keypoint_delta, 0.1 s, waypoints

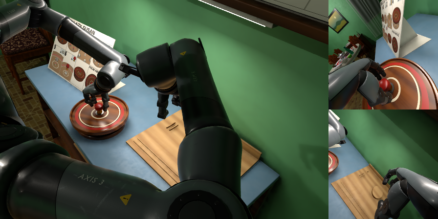R 39 461 540, 0 100 0, 55 0 83, 27, tips 17 17 108, 27 76 109, 6 44 75, -13 40 67. L -237 677 803, 0 100 0, 83 0 -56, 47, tips 17 -15 123, 26 -78 124, 6 -78 125, -13 -40 66. Base. Camera 776, 3 65 76, 100 -4 0

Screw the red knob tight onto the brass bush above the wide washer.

R500500500497499496502499503t500499500i500501500m500501498r500500499 L500500500507501531494501470t500500500i500500500m500500500r500500500 B500500500
